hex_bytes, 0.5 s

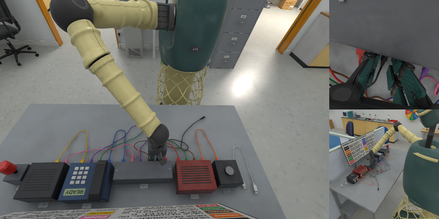R 4 730 291, 0 100 0, -100 0 -5, 23. Base. Camera 1593, 5 77 64, 100 -6 0

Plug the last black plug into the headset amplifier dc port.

6D879F62480380B67BC19800800800
